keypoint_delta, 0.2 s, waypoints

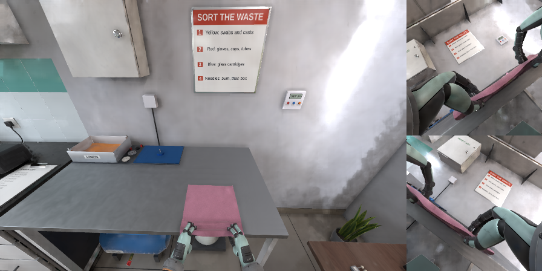R 103 584 267, -27 60 75, 0 -78 63, 12, tips 13 26 104, 18 50 105, 3 51 105. L -37 584 271, 33 61 72, -6 78 -63, 10, tips 13 -28 104, 17 -51 105, 3 -51 105. Base. Head 1 27. Camera 599, 0 50 87, 100 0 0

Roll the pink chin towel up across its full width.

R500499500500494505500513491t500506500i500493500m500492500 L500500499500494506499508494t500496500i500506500m500506500 B500499500 E501500
